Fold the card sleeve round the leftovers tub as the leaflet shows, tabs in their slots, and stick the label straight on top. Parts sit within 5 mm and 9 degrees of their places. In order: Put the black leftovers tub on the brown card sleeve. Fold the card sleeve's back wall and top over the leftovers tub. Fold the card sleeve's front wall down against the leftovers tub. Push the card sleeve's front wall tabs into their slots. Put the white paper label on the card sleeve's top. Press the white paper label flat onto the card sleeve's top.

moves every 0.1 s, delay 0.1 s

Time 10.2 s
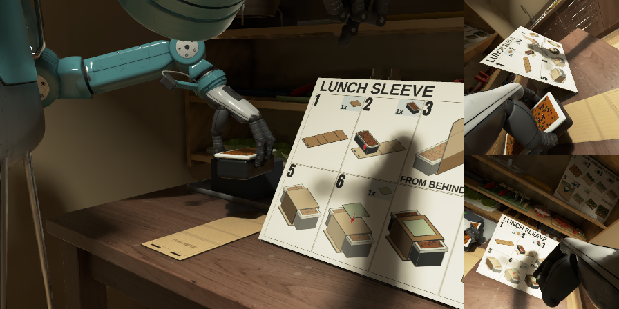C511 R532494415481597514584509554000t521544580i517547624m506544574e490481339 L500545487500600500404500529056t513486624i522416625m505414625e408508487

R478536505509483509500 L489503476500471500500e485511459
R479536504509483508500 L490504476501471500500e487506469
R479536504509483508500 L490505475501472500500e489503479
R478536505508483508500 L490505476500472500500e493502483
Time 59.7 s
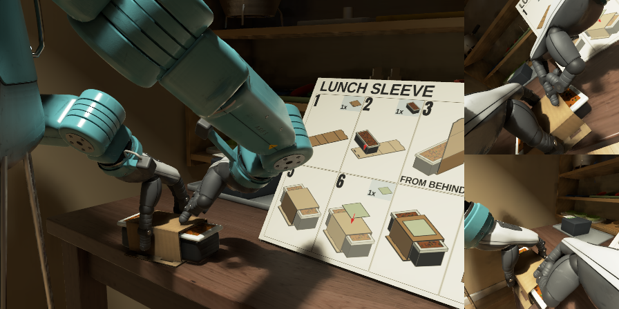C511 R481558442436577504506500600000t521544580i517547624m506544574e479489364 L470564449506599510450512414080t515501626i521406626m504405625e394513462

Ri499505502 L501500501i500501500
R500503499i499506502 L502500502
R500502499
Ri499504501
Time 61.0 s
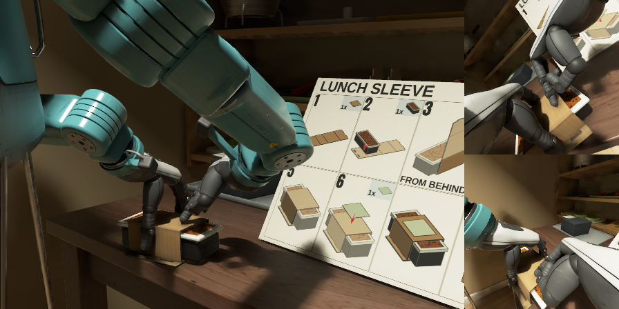C511 R481558442436577504506500600000t521544580i517551626m506544574e479489363 L471564449506599510450512414082t515502626i521405626m504405625e394513462

Li500502500
R499500499i501495499 Lt500497500
R499499499i500499500
Ri500498499
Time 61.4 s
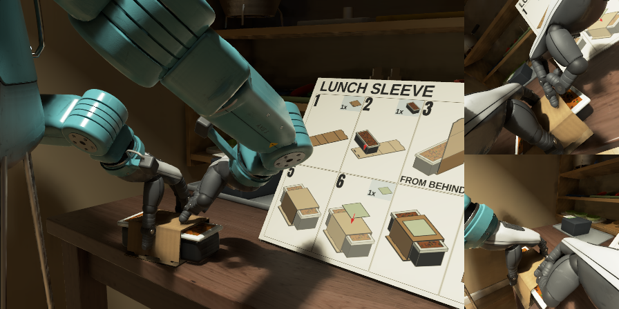C511 R481558441436577504506500600000t521544580i517549625m506544574e479489363 L471565450506599510450512414081t515501626i521405626m504405625e394513462

hold
Lt501497501i500502501
R500501500 L500500500t501496501
R500503500i500502501
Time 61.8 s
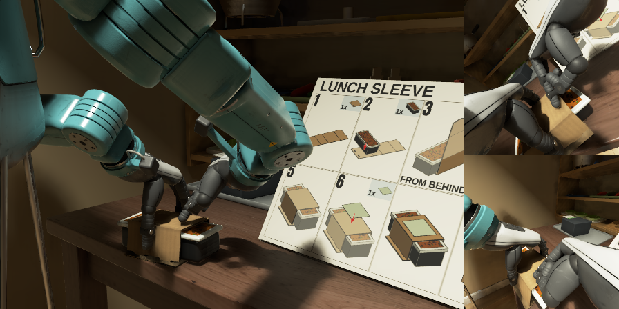C511 R481558441436577504506500600000t521544580i518545624m506544574e480489362 L471565450506599510450512414081t515502626i521405626m504405625e394513462

R500504500
R500504500 Li499503500
R500503500500499500500i499503501 Lt500496501
R499503499i499504501
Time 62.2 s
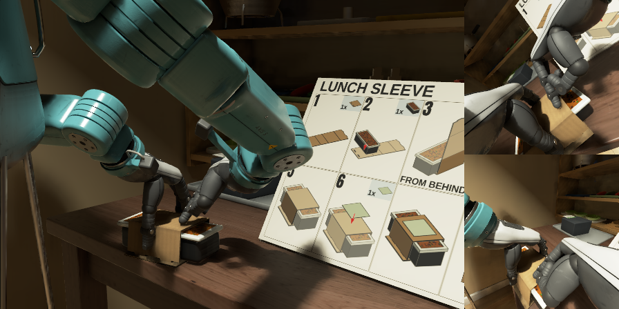C511 R481558442436577504506500600000t521544580i518545623m506544574e479489364 L471565450506599510450512414081t516501626i521405626m504405625e394513462

Ri499505502 Li500503500
hold
R500503499i499504501 Lt500499500m500502500
Ri499505502 Lt500485502i500512501m500507500
L500500500t501470501i500522501m500512500
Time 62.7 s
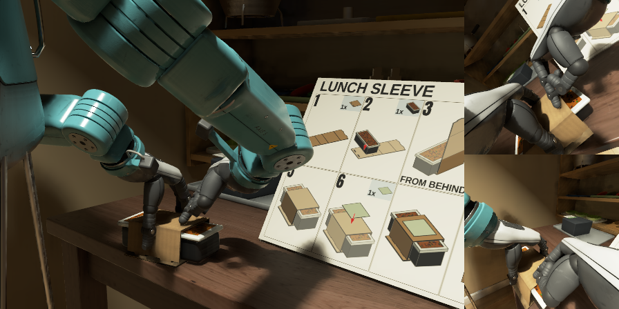C511 R481558442436577504505500600000t521544580i518545623m506544574e479489364 L471565450506599510450512414081t515501626i521406626m504405625e394513462

Lt501465500i499524500m500513499
Ri499506502 Lt501467499i499522500
R500504499 Lt501471499
Ri498507502 L500501499t501474500i500520500m500511499
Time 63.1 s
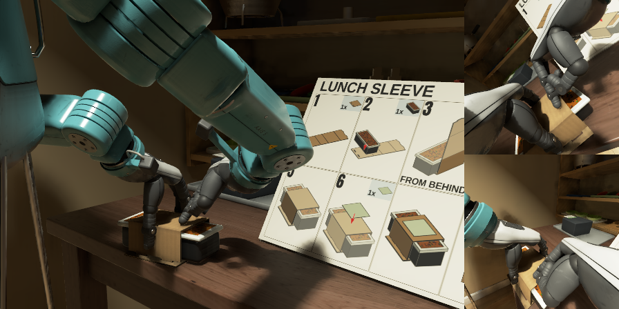C511 R481558442436577504505500600000t521544580i518545623m506544574e479489365 L471565450506599510450512414075t515497627i521408626m504408625e394513462

R500504498i498509503 Lt501477500i500517500m500510499
R500505498 Lt500480501i500515501m500508500
Lt500483501i500513501m500507500
Ri498511503 Lt500485501i500511501m500506500
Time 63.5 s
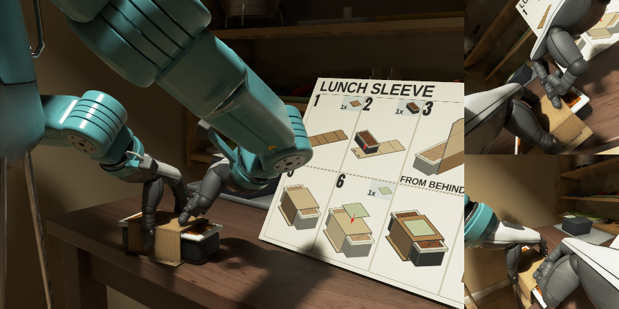C511 R480558441436576504505500600000t521544580i518544623m506544574e478489365 L471565450506599511450513414074t515498626i521409626m504408625e394513462

Ri498512503 Lt500486501
Ri497513504
R501505499i498511503
hold
Ri497512503
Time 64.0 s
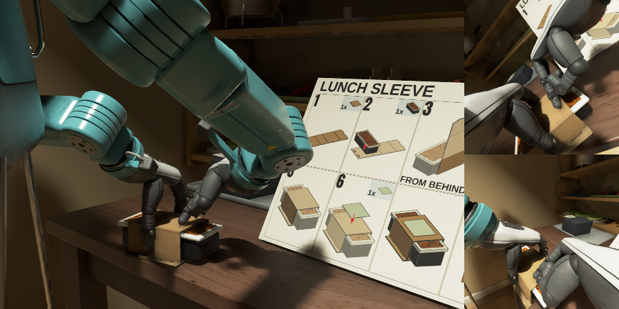C511 R480559441435576503505500600000t521544580i518544623m506544574e478489365 L471565449507599511450513414075t515498626i521408626m504408625e394513462

hold
R500506499
R500507498
Ri497513504 L500501500
R500508497
R500508497499499499500i497514504
Ri497515504
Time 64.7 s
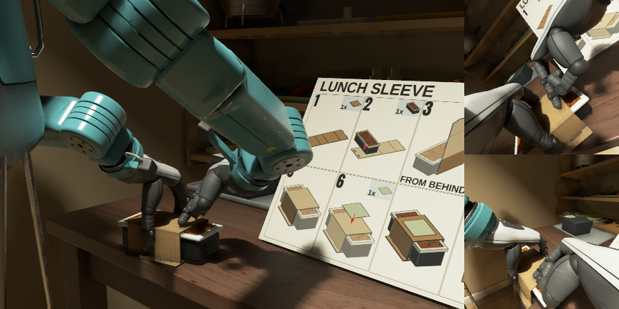C511 R480559441435576504505499600000t521544580i518544623m506544574e478489365 L471565449507599511450513415075t515498626i521408626m504408625e394513462

Ri497516504
hold
Ri496517504
Ri496518504
Lt500489501i499509501m500505500
Ri496519504 L500500500498500501500t500496500i500503500m500502500
L500500499497500502500t500501500i500499500m500499500
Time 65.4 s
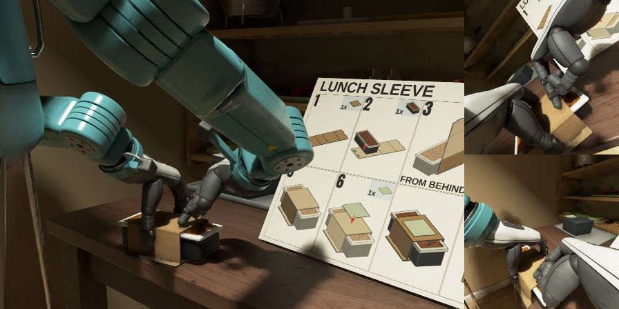C511 R480559441435576503504500600000t521544580i518545624m506544574e478489365 L471565449507599511450513415075t515498626i521408626m504408625e394513462

Ri496520504 L500501499496500502500i500499500m500499500
Lt500502500i500499500m500498500
L500501499498500501500t500503500i500499501m500498500
Ri496521504 L500499499498500502500t500506499i500494500m500493500
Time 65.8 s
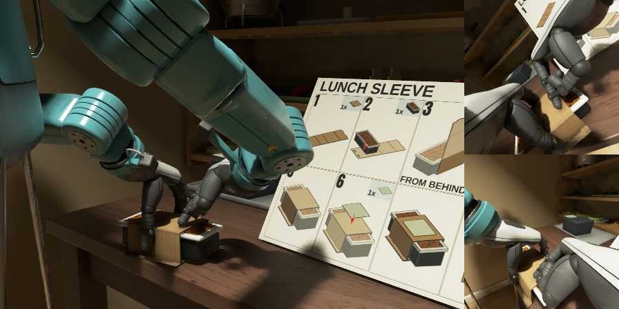C511 R480559441435576503504500600000t521544580i518546624m506544574e478489365 L470565449505600508450510414081t515500626i521404626m504405625e394513462

L501494500498500502500t500508498i500491499m500487500
R500506499i496522504 L501487501498499501500t500508498i500492498
R501497499 L500479501t500506498m500494500
R503486497500501499500i496522504 L500474500498500501500t500504499i500499500m500500499e502500502
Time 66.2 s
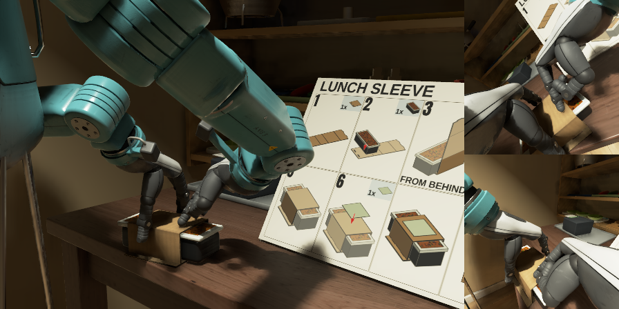C511 R480558440436576502504500600000t521544580i517548625m506544574e478489365 L470560448504600505450506414096t515508624i521394624m504392625e394513462

R512476491i497516502e518491475 L500475500t500503499m500502500e504500503
R524471484500502500500i501495499 L500480499499500501500m500501500
R533473480500503501500i501490498 L500489499
R537477477500503501500i502489498 L501496500
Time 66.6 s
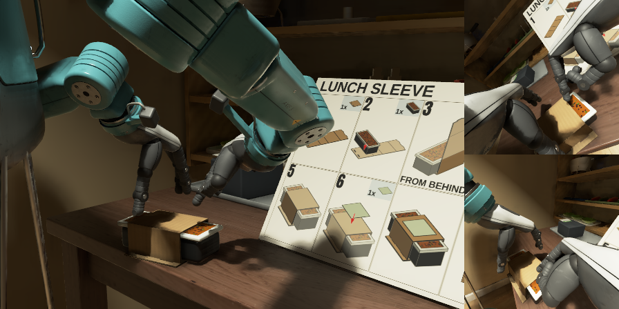C511 R488548436436577504507500600000t521544580i515560627m506544574e485486355 L470551448502600503450504414096t515512623i521394624m504394625e394513463

R538479476500502500500i501492498
R536479478500502500500i501495499
R530482482500502500500
R522487486500502500500
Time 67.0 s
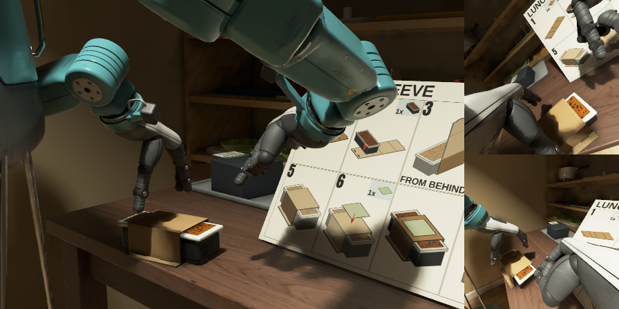C511 R503539426436577507510500599000t521544580i517549625m506544574e491480348 L470550448502600503450504413096t515512623i521394624m504393625e395513462

R512493492
hold
hold
hold
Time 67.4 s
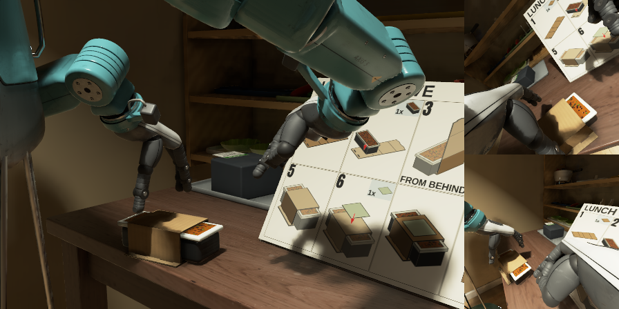C511 R508536423436577508512500599000t521544580i517548624m506544574e492478347 L470550448502600503450504413096t515512623i521394624m504393625e395513462

R500500500
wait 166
Li499500500m500513500
Li497500500m500539491
Li495500500m501557468
Lm502548453
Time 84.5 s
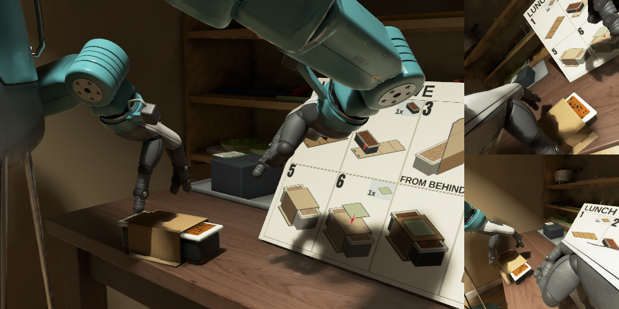C511 R508536423436577507512500599000t521544580i517548624m506544574e492478347 L470550448502600503450504413090t515512623i519394624m504419622e395513462

Li497500500m502525459
hold
Lm501501492
hold
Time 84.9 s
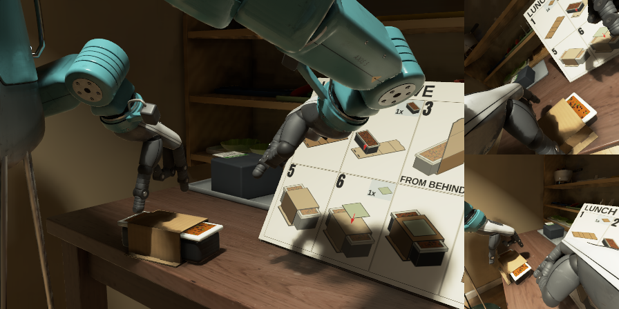C511 R508536423436577507512500599000t521544580i517548624m506544574e492478347 L470550448502600503450504413072t515512623i515395624m506456576e395513462

L501498504t500491501i500504501
L504492513t500486502i500509502
L507485524t500485501i500514501
L511479535t500488500i500514500
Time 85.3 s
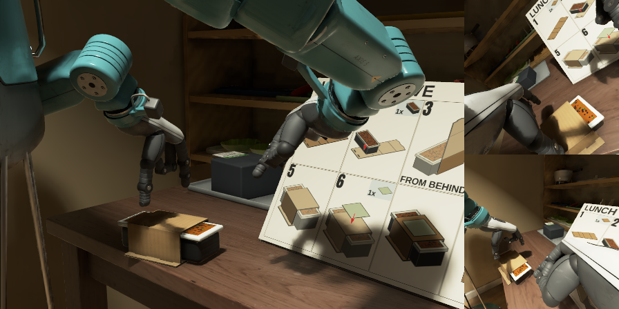C511 R508536423436577507512500599000t521544580i517548624m506544574e492478347 L471548452502600503450504413059t515502625i515401625m507456574e395513464

L513474545t500490500i500511500
L515472551t500488500i500511500e513495531
L515475554499498501500t500486500i500513500e515494531
L513483556495492502500i500512500e516495523
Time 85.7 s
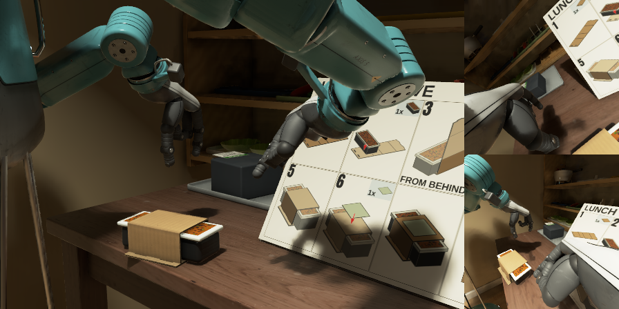C511 R508536423436577507512500599000t521544580i517548624m506544574e492478347 L478537472502600503450504413037t515488625i515417625m507456574e399512474

L509491555491485504500t500499500i500502500e518496514
L506497549488480504500t501488498i501512498m500500498e522497507
L504500543486477504500t500500499i500503500m499500500e525497504
L504501540485476503500t500499500i500502500
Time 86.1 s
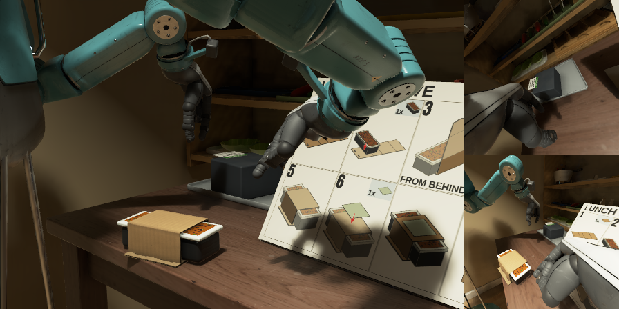C511 R508536423436577507512500599000t521544580i517548624m506544574e492478347 L481534494498599487473487405021t515478624i516428625m507456573e407510481

L503500539485476502500t501488498i501513498m500500499
L503500539485476501500t500499500i500502500m500500501e527494502
L502501539485477499500t499501500i499498500e533495490
L500503538485477497500t499507501m500500501e532494492
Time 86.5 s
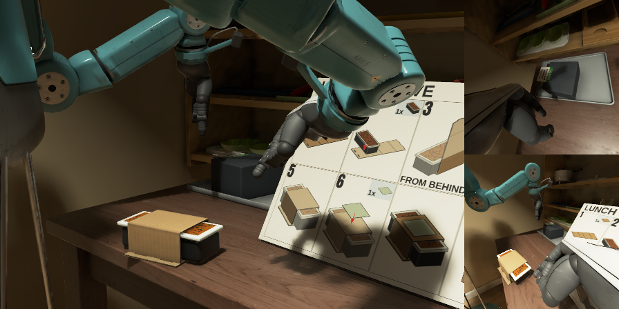C511 R508536423437577507512500599000t521544580i517548624m506544574e492478347 L483533510504593464508463407012t516473623i516435624m506456574e419508482

L499505536486477496500
L498506537487476495500
L497506538487476494500
L496506538487476493500
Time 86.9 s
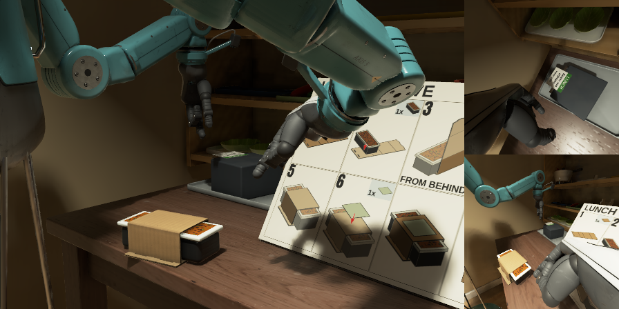C511 R508536423437577507512500599000t521544580i517548624m506544574e492478347 L484535525526582448535442426021t515479624i515428625m506456574e430504483

L496507537488476492500
L496507536489476490500
L496507535490476489500
L496507535492476489500
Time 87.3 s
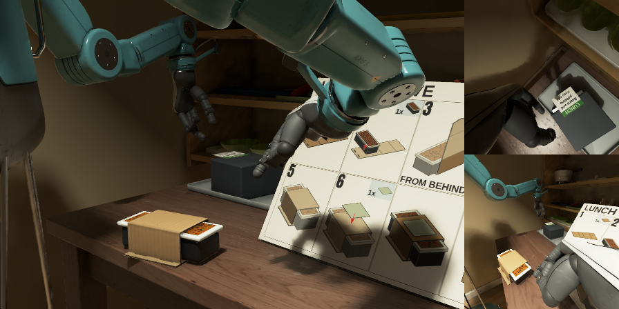C511 R508536423437577507512500599000t521544580i517548624m506544574e492478347 L484537542555566448547425455022t515479624i515428625m506456574e435498491

L498510533493477489500
L502519527494480489500
L505526519496485491500
L507526508499492496500
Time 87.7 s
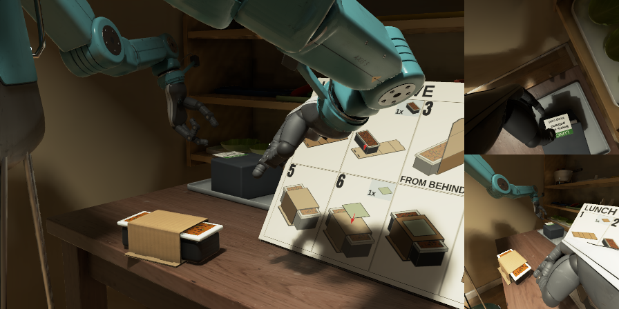C511 R508536423437577507512500599000t521544580i517548624m506544574e492478347 L485543555579549463544413479022t515479624i515428625m506456574e435494498

L506521500
L504512498
hold
hold
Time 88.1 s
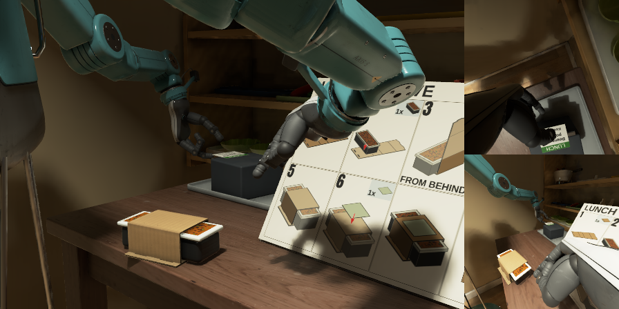C511 R508536423436577507512500599000t521544580i517548624m506544574e492478347 L488550556581547466543412481022t515479624i515428625m506456574e434492500

L499500499500500500500
hold
L500500500
L503501499
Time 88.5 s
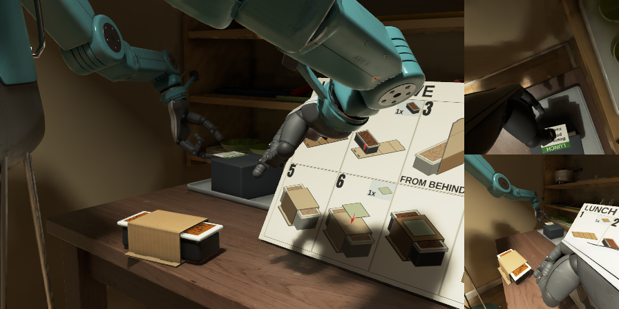C511 R508536423436577507512500599000t521544580i517548624m506544574e492478347 L487550556581547466543412481022t515479624i515428625m506456574e434493500

L510503497
L515505494
L517505494
L516504494
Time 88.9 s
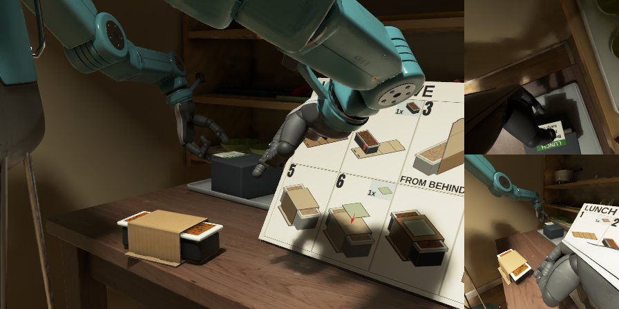C511 R508536423436577507512500599000t521544580i517548624m506544574e492478347 L492552554581547466543412481022t515479624i515428625m506456574e436492500

L515504495
L512504496
L506502498
hold
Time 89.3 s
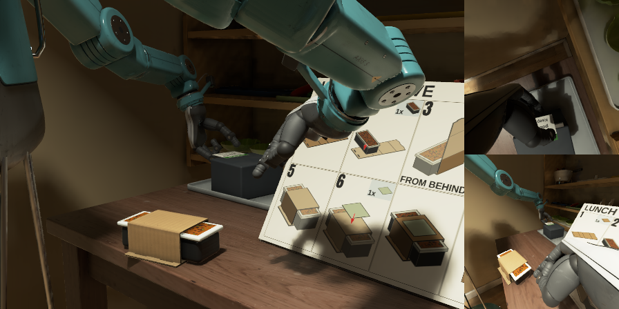C511 R508536423436577507512500599000t521544580i517548624m506544574e492478347 L498553552581547466543412481022t515479624i515428625m506456574e439490500

hold
Lt500498500
Lt500495500i500504500
hold
Lt500496500
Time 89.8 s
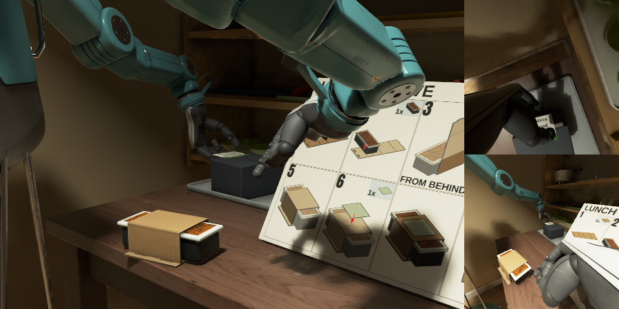C511 R508536423436577507512500599000t521544580i517548624m506544574e492478347 L498553552581547466544412481018t515476624i515430625m506456574e439490500

Lt500496500i500504500
hold
Lt500497500i500504500
Lt500497500i500504500
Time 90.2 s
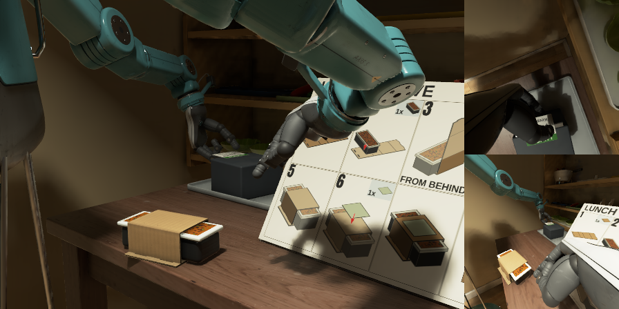C511 R508536423436577507512500599000t521544580i517548624m506544574e492478347 L498553552581547466544412481012t515472624i515434625m506456574e439490500

Lt500497500i500504500
Lt500497500i500504500
Lt500497500i500504500
Lt499496500i500504500
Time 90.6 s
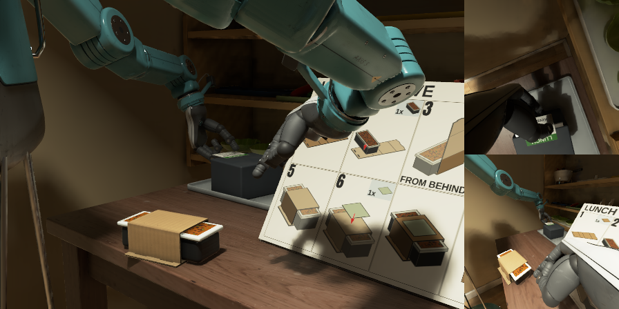C511 R508536423436577507512500599000t521544580i517548624m506544574e492478347 L498553552581547466544412481006t515468624i515438625m506456574e439490500

Lt500496500i501504500
Lt500496500i501504500
Lt500496500i500504500
Lt500496500i500504500
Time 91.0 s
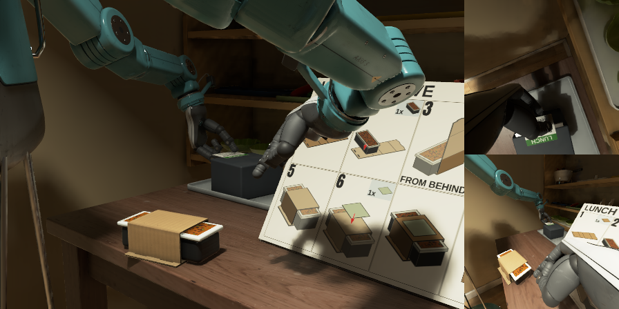C511 R508536423436577507512500599000t521544580i517548624m506544574e492478347 L498553552581547466543412481000t515464624i516443625m506456574e439490500

Lt500496500i500504500
Lt500501500i501505500
Lt500498499i500502499
Lt501494498i501505498m500500498
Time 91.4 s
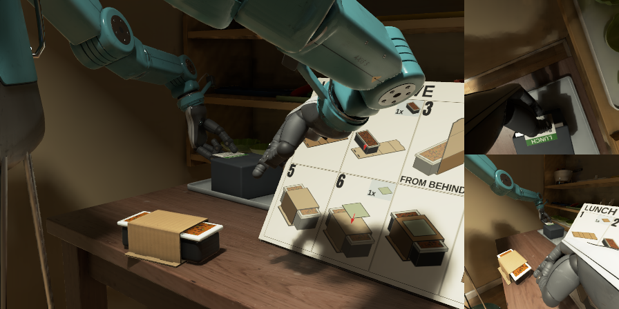C511 R508536423436577507512500599000t521544580i517548624m506544574e492478347 L498553552581547466543412481000t515463625i516447626m506456574e439490500

Lt501492497i501505497m500500497
Lt501490498i501507498m500500497
Lt501490497i501507498m500500497
Lt501489497i501508497m500500497
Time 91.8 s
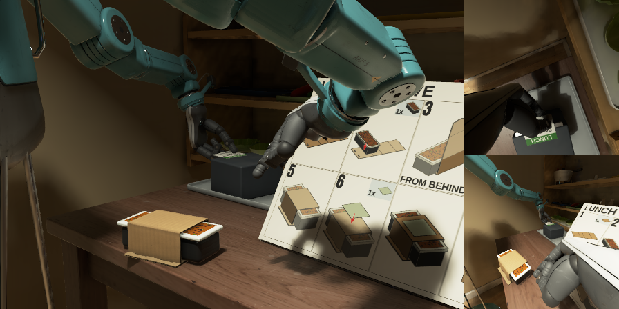C511 R508536423436577507512500599000t521544580i517548624m506544574e492478347 L498553552581547466543412481000t515461624i517449625m506456571e439490500

L500501500t501488496i502509496m500500497
Lt501487496i502509496m500500497
L500497500t501486495i502510496m500500497
L500492499t502485494i502511495m500500497
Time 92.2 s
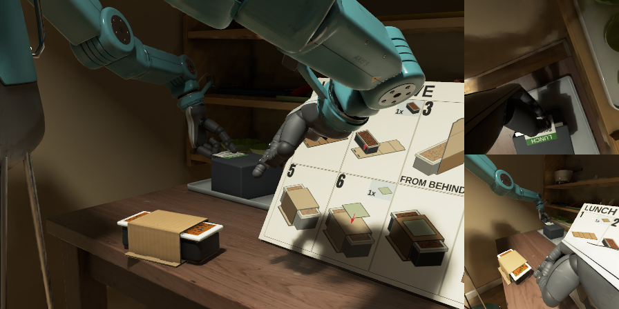C511 R508536423436577507512500599000t521544580i517548624m506544574e492478347 L498553552581547466543412481000t515460624i518450625m506456568e439490500

L500488499t502485494i502513494m500500497
L499485499t502485494i502515493
L499481499t503488496i501518492m500499498
L500478498t504492497i501521491
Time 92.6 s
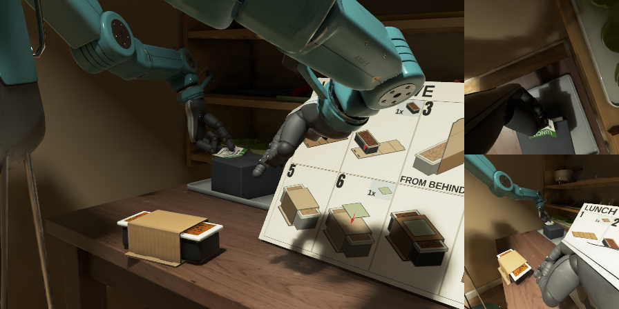C511 R508536423436577507512500599000t521544580i517548624m506544574e492478347 L498549551581548466544412482000t512454622i518445626m506456564e439492497

L500479496t506491497i501516493
L500482495i501516493m500500499
L499483491500508500500t508488496
L497485486500518501500i503514494
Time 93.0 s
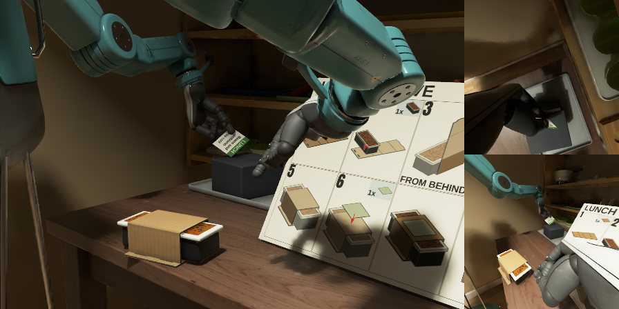C511 R508536423436577507512500599000t521544580i517548624m506544574e492478347 L497540549581548465544412480000t511457623i517449625m506455563e441493494

L496488483501524502500
L497491481503527504500
L497493480507527506500i499516492
L497493480510526508500i497517491
